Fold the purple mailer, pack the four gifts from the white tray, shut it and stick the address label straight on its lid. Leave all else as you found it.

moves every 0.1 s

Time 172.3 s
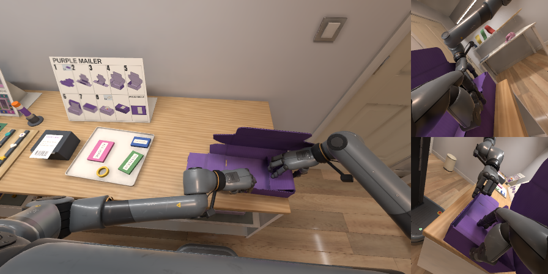C554 R574653318500600492401501516054t517523623i527590628m506597625r483595621e613594233 L538650305541590511412543480000t523456581i523453624m506456575r487460567e409609271

Rt501518495i499489498m500491499r500497500
R499500500t501511497i499489497m500493499r500497500
R500503500t501510497i499488497m500493499r500496500
R502507500t501512497i499487498m500492499
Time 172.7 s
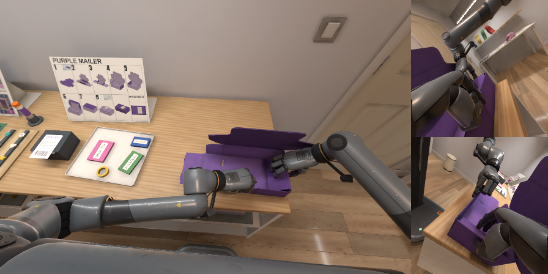C554 R574653318500600492401501516032t518535620i527581625m506587624r483591621e613594233 L538650305541590511412543480000t523456581i523453624m506456575r487460567e409609271

R503509500t501514496i499487498m500491499r500496500
R503509499t501513496i499488498m500493499r500496500
R501507499t501511497i499488498m500494500
Rt501508498r500497500
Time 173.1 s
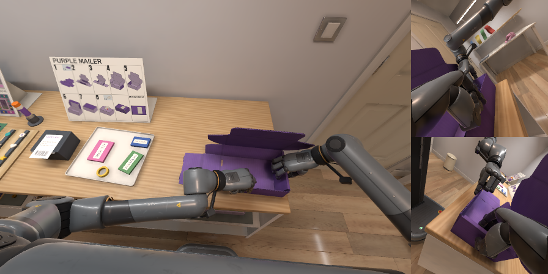C554 R575656318500600493401501516016t518544618i526574624m506578623r484587621e612595233 L538650305541590511412543480000t523456581i523453624m506456575r487460567e409609271

R499502500t500503500i500494499r500497500
Rt500499502i500497500
Rr500498500
R501504500t501508497i500493499m500498500r500497500
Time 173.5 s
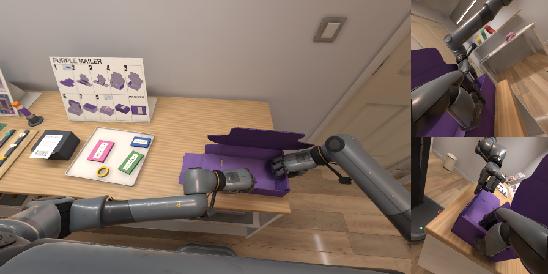C554 R575656318500600493401501516015t517542621i526572624m506575624r484584621e612595233 L538650305541590511412543480000t523456581i523453624m506456575r487460567e409609271

R503506500t501514494i500491498m500497499r500496500
R504508499t501515494i499490498m500495500r500496500
R504509499i499489498r500496500
R503509499t502512495m500496499r500496499
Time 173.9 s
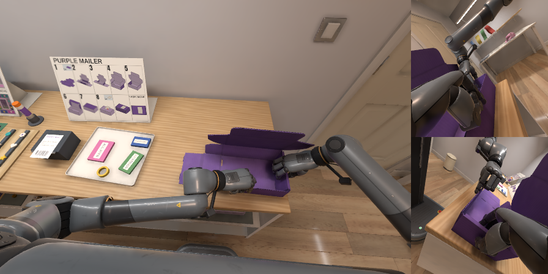C554 R576657319499600493401500516011t517546620i526573624m506574624r485579621e612595233 L539650305541590512412543480000t523456581i523453624m506456575r487460567e410609271

R503509499r500496499
Rt501510496r500497500
Rt502512495i499489498m500497500r500497500
hold
R503507499r500497500
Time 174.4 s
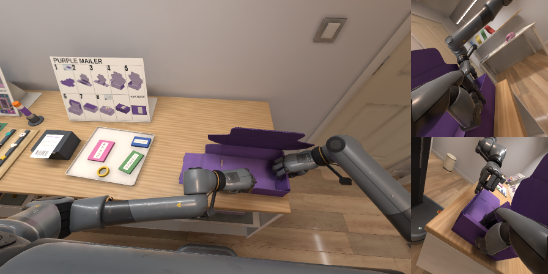C554 R576657319499600493401500516011t517546620i526573624m506574624r485574620e612595233 L539650305541590511412543480000t523456581i523453624m506456575r487460567e410609271

R503504499
R503502499
R502501499
R502500499t502510496i499491498m500497499r500497500
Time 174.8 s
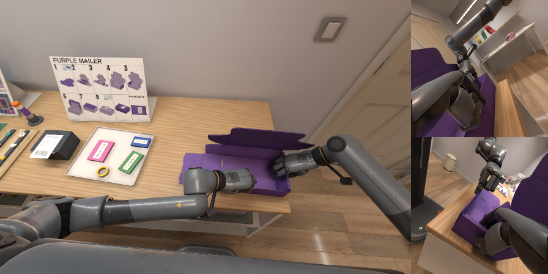C554 R576657318499600493401500516011t517546620i526573624m506574624r485573621e612595232 L538650305541590511412543480000t523456581i523453624m506456575r487460567e410609271

Ri499490498
R501501500500500499500t502509496i499491498
Ri499492499
Rt502511495i499491498r500497499
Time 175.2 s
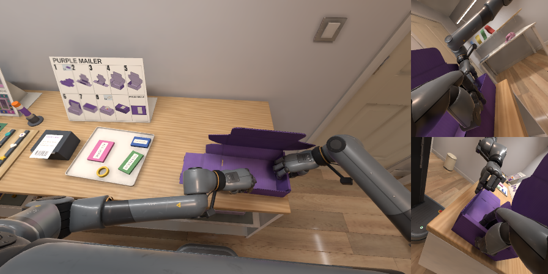C554 R576657318500600492401501516011t517545620i526572624m506573624r485572621e612595233 L538650305541590511412543480000t523456581i523453624m506456575r487460567e410609271

Rt503521489i499484497m500494499r500496499
Rt504525486i499481495m500492498r500495499
Rt504525486
Rt505525486i499483495m500493498r500495499
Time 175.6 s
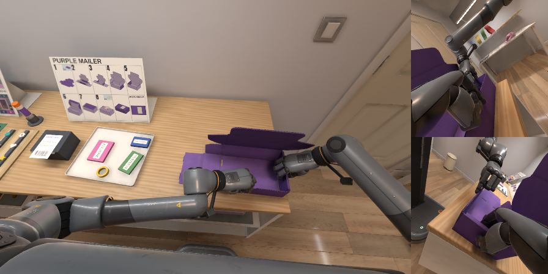C554 R576657318500600492401501516004t517549619i526569624m506570623r485570620e612595232 L538650305541590511412543480000t523456581i523453624m506456575r487460567e409609271

Rt505522487i499483495
Rt505523487
hold
Ri499482495
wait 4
R499500500
hold
hold
hold
R500502500
R500504500
R500506500
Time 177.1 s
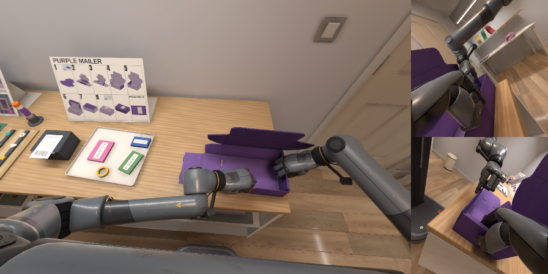C554 R576657318500600493401501516004t517549619i526569624m506570623r485570620e612595233 L538650305541590511412543480000t523456581i523453624m506456575r487460567e409609271

R500508500
R500510500
R500511499
R500511499t505524486m500493498
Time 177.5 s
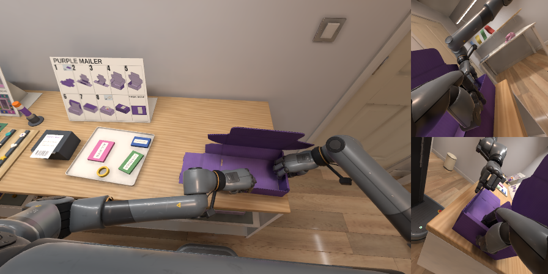C554 R576658319500600493401501516003t517550619i526569624m506570623r485570620e612595233 L539650305541590512412543480000t523456581i523453624m506456575r487460567e410609271

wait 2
Rt504518491i499485496m500495499
Rt503512494i499489497m500497499r500498500
Rt502509496i499491498m500498500
R500511499t502507498i499493499
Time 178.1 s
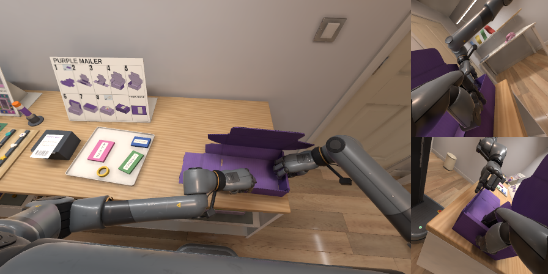C554 R576658319499600494401500516004t517549620i526569624m506570623r485570621e612595233 L539650305541590512412543480000t523456581i523453624m506456575r487460567e410609271

Rt501505498i500494499m500499500
Rt501504498i500495499m500500501r500499500
Rt501504498i500496499
Rt501504499i500497499
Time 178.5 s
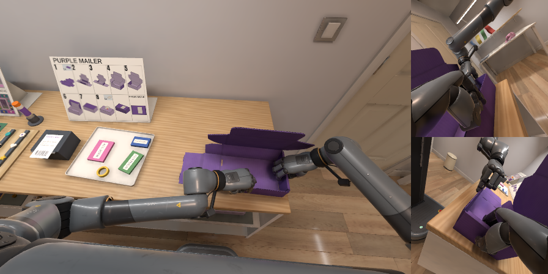C554 R576659318500600493401501516006t517547620i526569624m506570624r485569621e612596233 L538650305541590511412543480000t523456581i523453624m506456575r487460567e409609271

Ri500497500
Rt501503499
Rt500500499i500502500m500503500r500503500
Rt500500499
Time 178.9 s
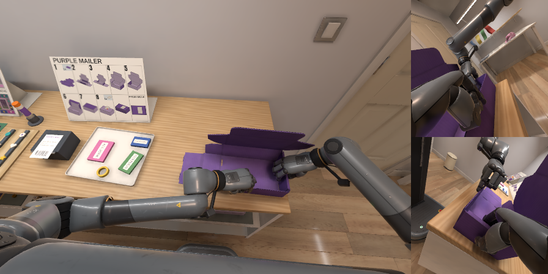C554 R576660318500600493401501516007t517547620i526570624m506571624r485570621e612596233 L538650305541590511412543480000t523456581i523453624m506456575r487460567e409609271

Ri500502500m500503500r500503500
Rt500501500i500502499m500504500r500503500
Rm500504500r500503500
Ri500502499r500503500
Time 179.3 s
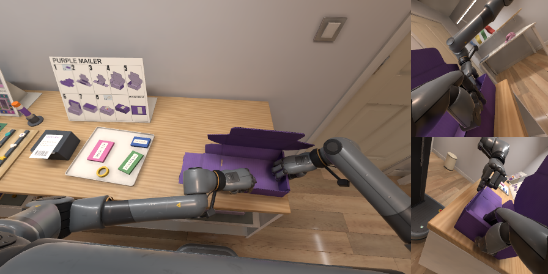C554 R576660318500600492401501516011t517546620i526572623m506576624r485574621e611596233 L538650305541590511412543480000t523456581i523453624m506456575r487460567e409609271

Ri500504500r500503500
Ri500505500
hold
hold
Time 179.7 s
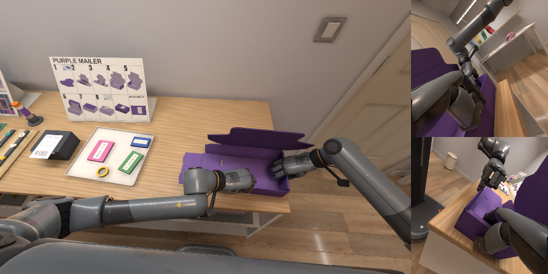C554 R576660318500600492401502516014t517547620i526578623m506577624r485577621e611596233 L538650305541590511412543480000t523456581i523453624m506456575r487460567e409609271

Rt500489503i500499501m500498500r500497500
Ri500496501m500495500r500495500
Ri500496501
Rt500495501i500496501m500495500r500495500
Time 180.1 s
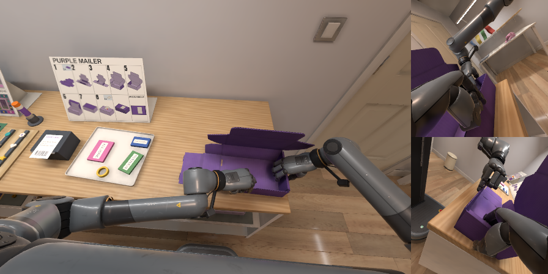C554 R576660318500600492401502516020t517537623i526575624m506573624r485573621e611596233 L538650305541590511412543480000t523456581i523453624m506456575r487460567e409609271

Ri500497500m500496500r500495500
Rt500497500i500496500m500495500r500495500
Ri500495500m500495500r500495500
Rt500498500m500495500r500495500
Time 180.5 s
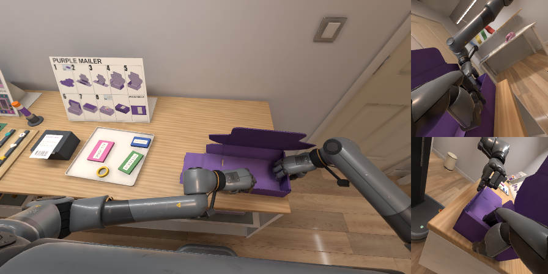C554 R576660318500600492401502516018t517533623i526569625m506567624r486566621e612596233 L538650305541590511412543480000t523456581i523453624m506456575r487460567e409609271

Rt500498500i500496500m500495500r500495500
Rt500498500i500495500m500495500r500495500
Rm500495500r500495500 L495499497500502501500
Rt500498500i500496500m500495500r500495500 L489498492500504501500
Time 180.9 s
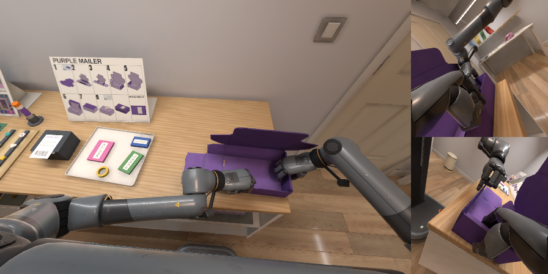C554 R576660318500600492401501516015t517531623i525564625m506561625r486561621e611596233 L537649304541591511411542482000t523456581i523453624m506456575r487460567e408608271

R499500500i500495500m500495500r500495500 L484499491500504502500
R496500500500498500500m500495500r500495500 L483500493499501501500
R494500499500496500500i500495500m500495500r500495500 L482501494499498501500
R494500499500495500500i500495500m500495500r500495500 L479501492500496501500
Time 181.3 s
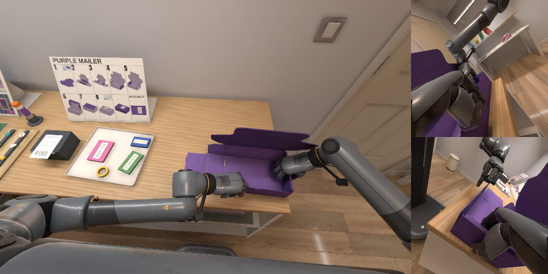C554 R574660317501600492401502513011t517529623i525559625m506555625r487554621e611596233 L529650301539591510410540482000t523456581i523453624m506456575r487460567e402604270

R493500499500495500500i500495500m500495500 L476501491500495502500
R492500499500495500500i499495500 L473502489500495502500
R491500498500494500500t500502500i500497500m500499500r500498500 L472502488500495502500
R490500498500493500500t501513497i500495498m500497498r500496500 L471502487499495502500
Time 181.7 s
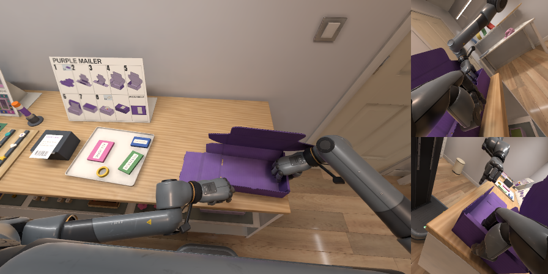C554 R571660317501600493400502504008t517529624i524554625m506552625r487551621e611596235 L518650297536592513411538475000t523456581i523453624m506456575r487460567e394603258

R490500499500493500500t502522493i499491495m500495497 L471502485499495502500
R491500499500494500500t503527490i499487494m500493496 L471503484499495501500
R491499499500494500500t502524491i499486494 L472503483500495501500
R491499498500494500500t502524491i499485493m500492496r500495498 L473503483500495502500
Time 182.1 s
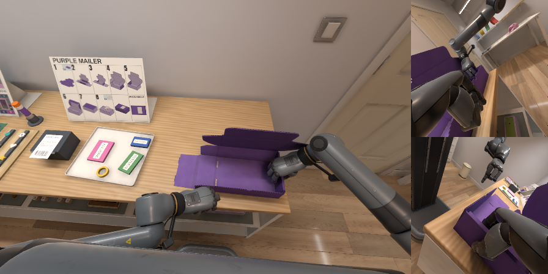C554 R567660317502600493400502495004t517533623i524554624m506551625r487549621e610597238 L505651290533593514412536468000t523456581i523453624m506456575r487460567e386598244

R492500499500494500500 L475502483499495502500
R492500499500494500500 L478502483499495502500
R493500499500495500500 L481502485500496501500
R495500499500496500500 L484501487500497501500
